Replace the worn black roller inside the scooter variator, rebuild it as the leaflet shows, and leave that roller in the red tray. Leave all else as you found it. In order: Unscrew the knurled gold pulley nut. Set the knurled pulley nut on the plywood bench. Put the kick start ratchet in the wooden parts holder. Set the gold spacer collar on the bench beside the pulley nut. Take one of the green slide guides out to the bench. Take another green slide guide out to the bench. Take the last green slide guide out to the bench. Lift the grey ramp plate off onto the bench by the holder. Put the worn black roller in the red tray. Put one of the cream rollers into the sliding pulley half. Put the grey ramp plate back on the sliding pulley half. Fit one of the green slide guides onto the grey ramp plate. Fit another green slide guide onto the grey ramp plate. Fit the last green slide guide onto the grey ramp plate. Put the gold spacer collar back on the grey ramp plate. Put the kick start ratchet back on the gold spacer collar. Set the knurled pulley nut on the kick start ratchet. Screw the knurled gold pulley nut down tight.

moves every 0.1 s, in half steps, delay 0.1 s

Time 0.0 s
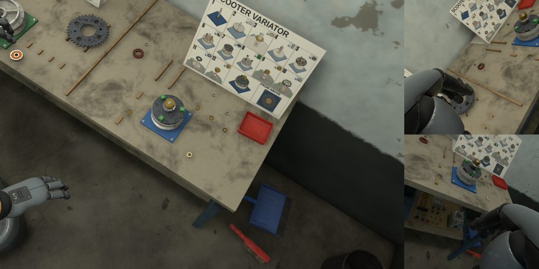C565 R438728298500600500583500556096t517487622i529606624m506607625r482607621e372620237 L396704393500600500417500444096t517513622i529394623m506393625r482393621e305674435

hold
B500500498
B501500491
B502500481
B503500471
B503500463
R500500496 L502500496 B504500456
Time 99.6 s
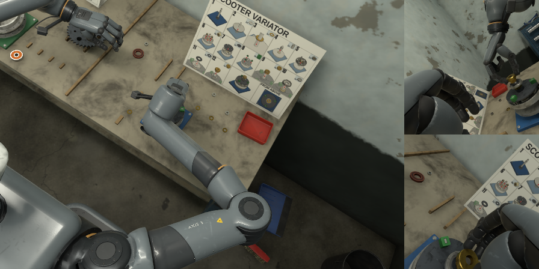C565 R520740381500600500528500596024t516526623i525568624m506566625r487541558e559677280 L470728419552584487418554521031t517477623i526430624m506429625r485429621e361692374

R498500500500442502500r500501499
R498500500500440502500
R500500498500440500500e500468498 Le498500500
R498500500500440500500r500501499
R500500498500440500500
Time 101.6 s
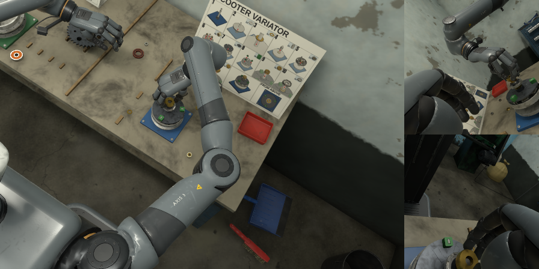C565 R520740381499600500408499462024t517525623i525567624m506565624r486543557e543680306 L470728419552584487418554521031t517477623i526430624m506429625r485429621e361692375

R500500498500460498500
R500500498500470498500
R500500498500484498500
hold
hold
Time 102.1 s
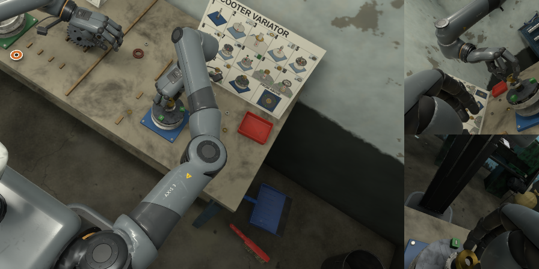C565 R519740381499600500422499437024t517525624i525567624m506565624r486543557e536679313 L470728419552584487418554521031t517477623i526430624m506429625r485429621e361692374

Rt501508499i500497500m500497499
Rt500501500i500499500m500499500
R500500500t500499500i500501500m500501500
Rt500499500i500502500m500502500
Rt500499500i500503500m500503500
Rt500498500i500503500m500503500
Rt500493499i501508500m500510500r500499503
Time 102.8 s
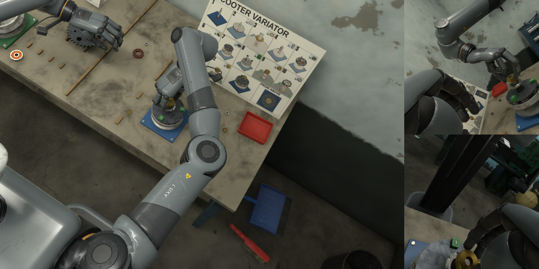C565 R519740381499600500422500438029t517522624i526569624m506567624r486543557e536679313 L470728419552584487418554521031t517477623i526430624m506429625r485429621e361692374

Rr500498506
Rt500496500r500497507
Rr500499506
R500500500500504500500r500500504
R500498500500516500500r500500503
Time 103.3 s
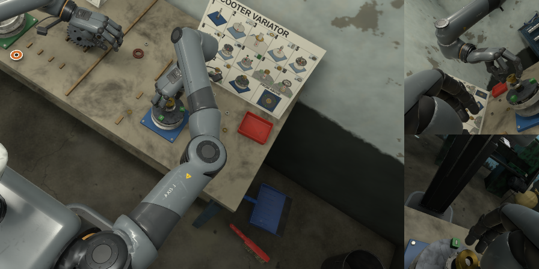C565 R519740381500600500421500438044t517516624i526577624m506577624r487540564e536679313 L470728419552584487418554521031t517477623i526430624m506429625r485429621e361692374

R500498498500526500500
R500498498500532500500
R502500498500542500500
R502500500500556500500e541494459
R500500500500570500500e551490444
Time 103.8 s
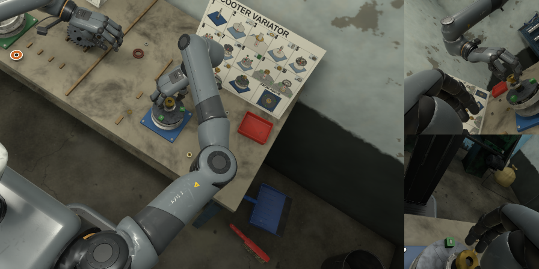C565 R520740381500600500406500465044t517516624i526577624m506577624r487540567e542680308 L470728419552584487418554521031t517477623i526430624m506429625r485429621e361692374

R500500498500580500500e553490434
R500498498500584502500e552488424
R500498498502586502500e546480425
R500500498502586500500e538474429
R500498500500586500500e529464438 Le502492502
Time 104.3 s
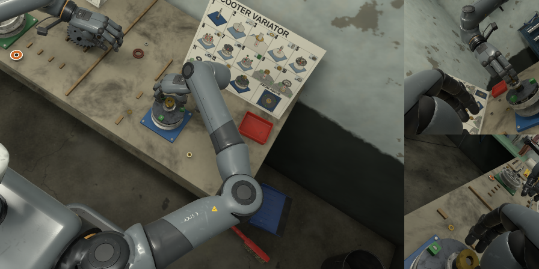C565 R520740381500600499408501540044t517516624i526577624m506577624r487540567e555676291 L470728419552584487418554521031t517477623i526430624m506429625r485429621e361692375

R500500500500582500500e520460451 Le500506500
R498502500502576500500e513464461
R498500500502570500500
R498500498502570500500e508498475
R498502498502572500500
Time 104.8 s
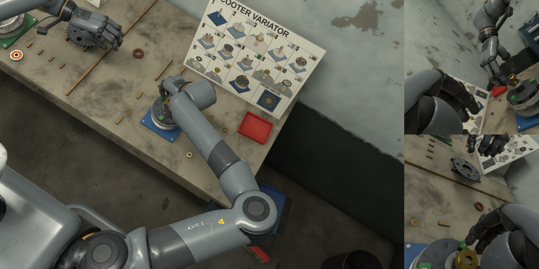C565 R520740381500600499457501590044t517516624i526577624m506577624r487540567e559667279 L470728419552584487418554521031t517477623i526430624m506429625r485429621e361692374

R498500500502576500500
R500498502502582500500
R500500502500586500500
R500500502500586498500e487524543
R500500502500586498500e480518553 Le500502500
